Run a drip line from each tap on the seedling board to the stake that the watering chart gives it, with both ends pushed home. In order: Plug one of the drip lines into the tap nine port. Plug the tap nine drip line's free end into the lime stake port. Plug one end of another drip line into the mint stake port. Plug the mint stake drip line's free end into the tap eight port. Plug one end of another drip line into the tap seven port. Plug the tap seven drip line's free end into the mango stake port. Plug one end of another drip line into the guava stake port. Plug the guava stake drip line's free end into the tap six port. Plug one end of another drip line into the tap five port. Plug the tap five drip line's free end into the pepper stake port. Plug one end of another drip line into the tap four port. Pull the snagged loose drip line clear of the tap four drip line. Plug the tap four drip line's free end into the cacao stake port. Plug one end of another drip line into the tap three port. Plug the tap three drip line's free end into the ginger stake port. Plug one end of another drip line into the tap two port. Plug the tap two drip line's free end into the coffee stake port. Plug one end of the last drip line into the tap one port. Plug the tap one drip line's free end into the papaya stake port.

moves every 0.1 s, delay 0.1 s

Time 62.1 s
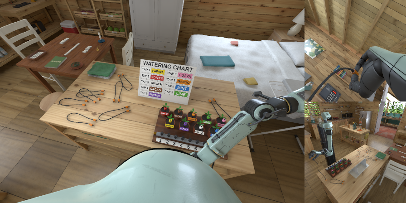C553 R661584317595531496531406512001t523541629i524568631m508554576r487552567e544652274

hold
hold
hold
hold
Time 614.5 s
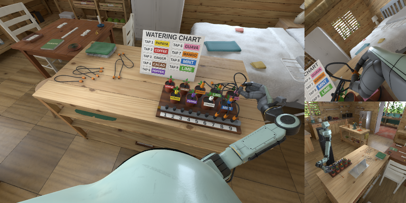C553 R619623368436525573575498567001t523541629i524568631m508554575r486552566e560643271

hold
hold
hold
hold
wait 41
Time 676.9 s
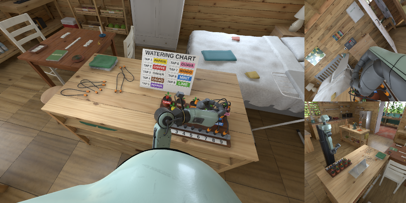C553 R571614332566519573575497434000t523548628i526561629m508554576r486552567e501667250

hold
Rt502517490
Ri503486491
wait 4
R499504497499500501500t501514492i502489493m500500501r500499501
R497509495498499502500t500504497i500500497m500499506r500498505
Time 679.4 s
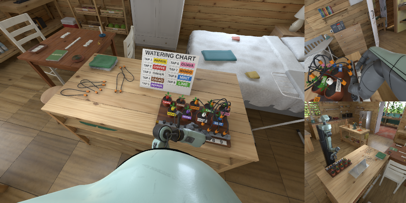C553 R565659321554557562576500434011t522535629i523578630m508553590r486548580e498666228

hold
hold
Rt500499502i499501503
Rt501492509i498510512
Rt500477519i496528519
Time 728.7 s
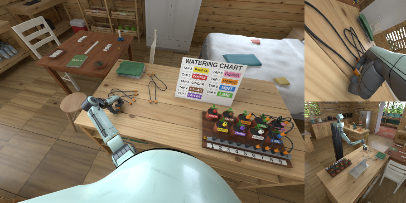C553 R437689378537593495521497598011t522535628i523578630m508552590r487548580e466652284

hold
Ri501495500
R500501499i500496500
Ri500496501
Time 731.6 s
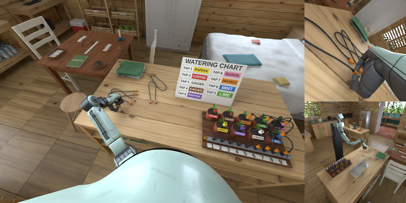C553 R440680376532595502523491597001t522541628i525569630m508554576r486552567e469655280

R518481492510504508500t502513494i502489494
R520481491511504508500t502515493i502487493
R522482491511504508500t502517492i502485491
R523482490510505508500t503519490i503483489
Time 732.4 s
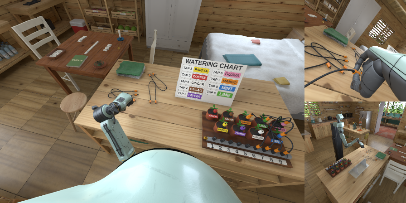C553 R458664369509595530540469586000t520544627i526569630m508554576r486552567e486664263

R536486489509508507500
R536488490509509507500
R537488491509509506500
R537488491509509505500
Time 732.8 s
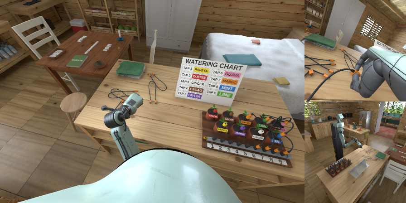C553 R473658365502590543555463575000t521543627i525569630m508554576r486552567e493667253

R538489490509510506500
R538489489509510506500
R539489489508511505500
R540489490508511505500
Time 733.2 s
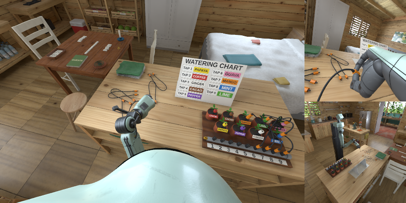C553 R490652360500584554568460561000t521543627i525569630m508554576r486552567e499667244

R540490491508511504500
R541492491508512504500
R541493491508512504500
R540494491508512504500
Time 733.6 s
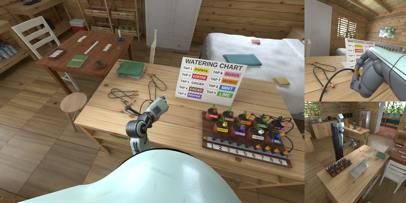C553 R508647356504577564580459544000t521543627i525569630m508554576r486552567e502667236

R540493492508512503500
R540494493507512503500
R541494494507512503500
R541495494508513502500
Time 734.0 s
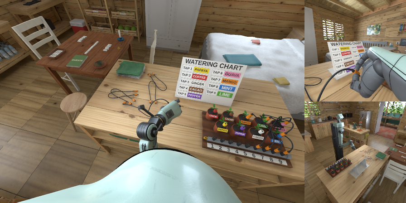C553 R526644353511570571589461525000t521543627i525569630m508554576r486552567e501667231

R541496493508513502500
R541496492508512502500
R540495492508512502500t507520490
R540495493508513502500
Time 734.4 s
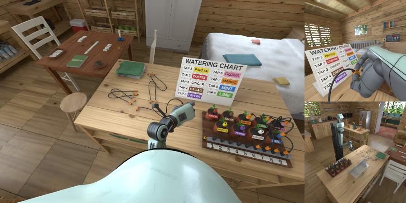C553 R545642349522561576593463504000t521543627i525569630m508554576r486552567e499667230

R541496493508513501500
R541497492508512501500
R541498490508512501500
R541498488508512501500
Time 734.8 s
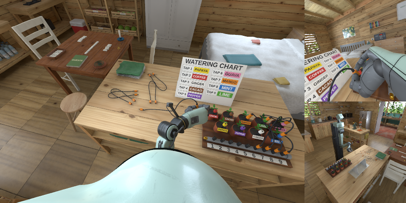C553 R563640345534552578593467483000t522543628i525568630m508554576r486552567e497667233

R541500486508512501500
R540501484508512500500
R539502483507512500500
R539503482507511501500
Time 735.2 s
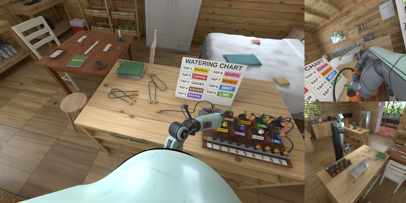C553 R582639339546543577588471463000t522543628i525568630m508554576r486552567e497667235

R538503480507511501500
R537504478506511500500
R536505479506510500500
R537508479507510500500
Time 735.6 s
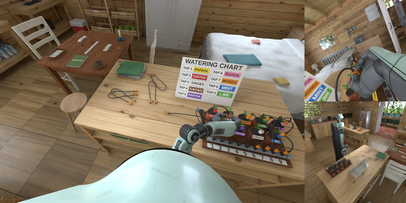C553 R599640330558536573582477447000t522543628i525568630m508554576r486552567e497667238

R537512479506510501500
R536515478505509502500
R534519479505509502500
R532523479504508502500
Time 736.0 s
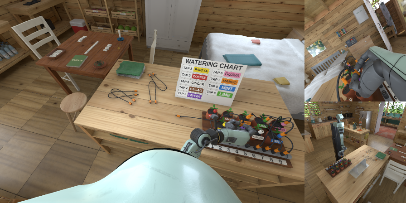C553 R615645319566530568574484435000t522543628i525568630m508554576r486552567e499667241

R529528479504508503500
R527531480504507503500
R522528484503506503500
R517523487502505503500
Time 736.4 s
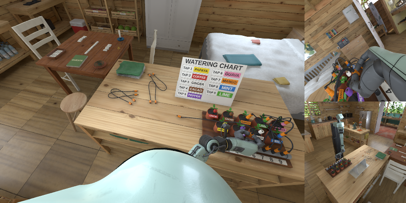C553 R628656310572528563567491427000t522543628i525568630m508554576r486552567e501667243

R513517490501504502500
R509511493501502502500t506519491i504481488
R504506497t506517492i503483489
Rt505515493i503485491
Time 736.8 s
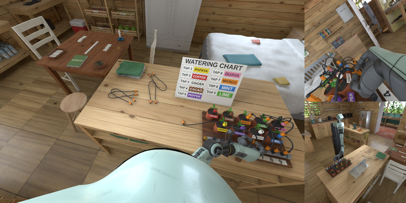C553 R635664305575529560564495423000t523543628i525568630m508554576r486552567e503667245

Rt503511496i502489494m500500499r500501499
Rt502509496i502491495
hold
hold
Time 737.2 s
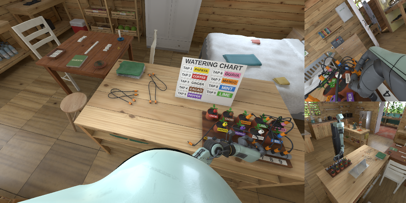C553 R635665305575529560563496423001t525542629i525568630m508554575r486552567e503667245

hold
hold
hold
hold
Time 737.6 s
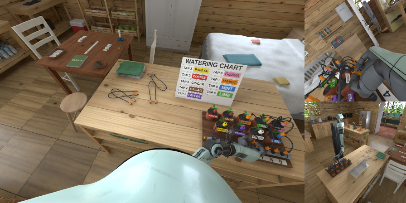C553 R635665305575529560563496423001t525541629i525568630m508554575r486552567e503667245

hold
hold
hold
hold
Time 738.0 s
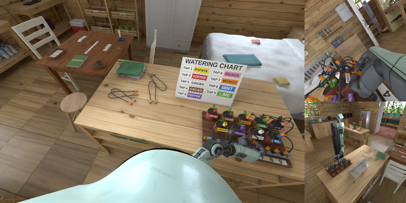C553 R635665305575529560563496423001t525541629i525568630m508554575r486552567e503667245

hold
hold
hold
hold
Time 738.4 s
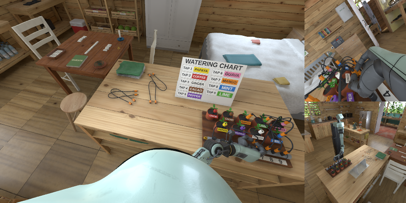C553 R635665305575529560563496423001t525541629i525568630m508554575r486552567e503667245

hold
Rt500510495m500500501r500499501
hold
hold
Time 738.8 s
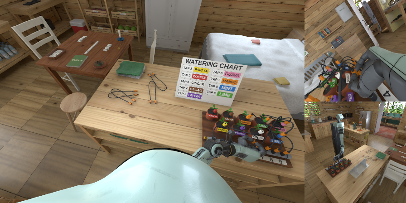C553 R635665305575529560563496423001t525541629i525568630m508554575r486552567e503667245

hold
hold
hold
hold
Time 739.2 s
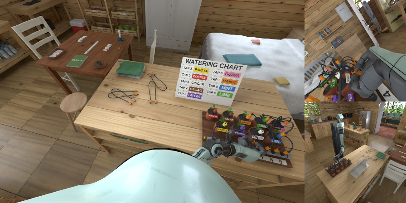C553 R635665305575529560563496423001t525541629i525568630m508554576r486552567e503667245

hold
hold
hold
hold
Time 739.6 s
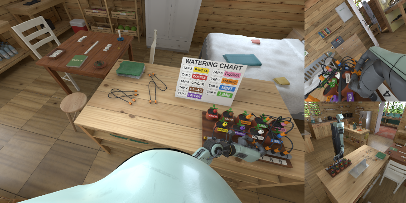C553 R635665305575529560563496423001t525541629i525568630m508554576r486552567e503667245

hold
hold
hold
hold
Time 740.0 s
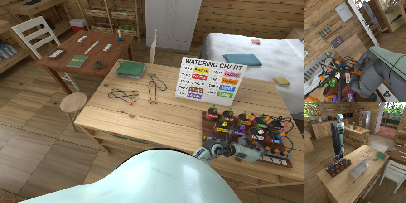C553 R635665305575529560563496423001t525541629i525568630m508554576r486552567e503667245

hold
hold
hold
R500501500
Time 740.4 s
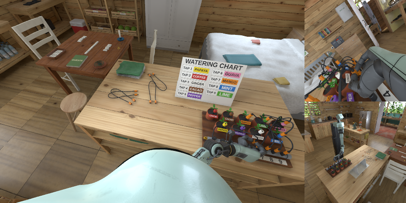C553 R635665305575529560563496423001t525541629i525568630m508554576r486552567e503667245

R500502500499501500500
R500503500
R500503499499500499500
R500503498498500499500
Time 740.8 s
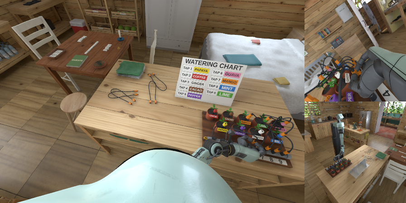C553 R635666305575530559563495422001t525541629i525568630m508554576r486552567e503667245

R500504498497500500500
R500505499498500500500
R499505499499500499500
R499506499
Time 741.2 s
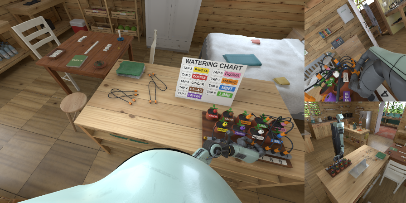C553 R635667304575531558563492423001t525541629i525568630m508554576r486552567e503667245

R500506500t499510495
R501505500
R501504500
R500503500
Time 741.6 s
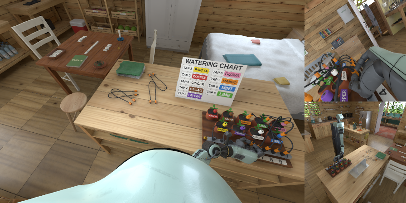C553 R635670304576530558563491423001t523541629i525569630m508554576r486552567e502667244

R499502500
hold
hold
hold
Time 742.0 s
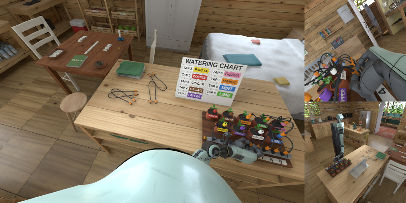C553 R635671304576530558563491423001t523542628i525569630m508554576r486552567e502667244

R500500500500500501500
R500499500501500501500
R500499500502500501500
R500500500502500502500
R500500500503500503500
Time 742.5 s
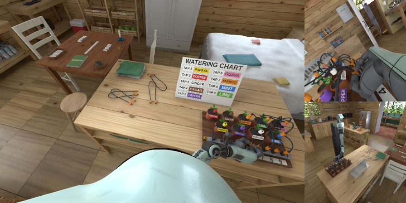C553 R635671304575530558563493423001t523542628i525569630m508554576r486552567e502667244

R499500500504500503500
R499499500503500503500
R500499499503500502500
R500499500502500501500
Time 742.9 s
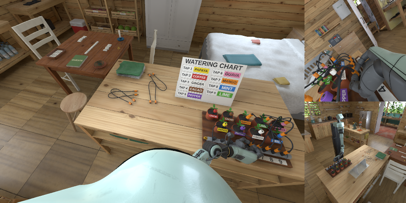C553 R634671304574531560563500422001t523542628i525569630m508554576r486552567e502667244

R499500500501500501500
hold
hold
R500499500
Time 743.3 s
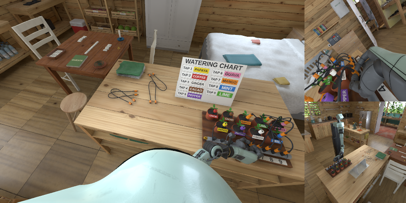C553 R634670304574531560563502422001t523542628i525569630m508554576r486552567e502667244

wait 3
R500501500t502509496i501492495
Rt502508497i501492496
R500502501
Rt501507497i501493497
